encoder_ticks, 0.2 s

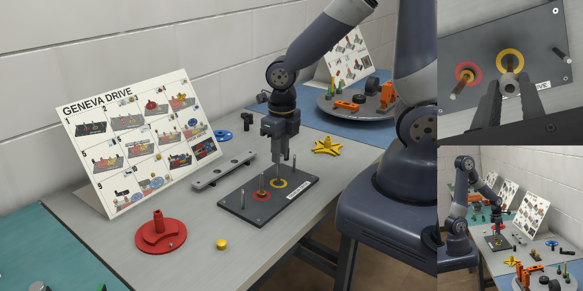R joints -23 21 116 0 43 23, 346 119 947, 0 0 -100, 0 -100 0, 23. Torso joints 532. Base. Camera -114 807 1406, 63 -63 -46, -72 -69 -4
1792,2289,3368,2049,2536,2304,23,532,0,0,2048

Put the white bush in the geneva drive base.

1792,2314,3374,2048,2504,2305,0,532,0,0,2048
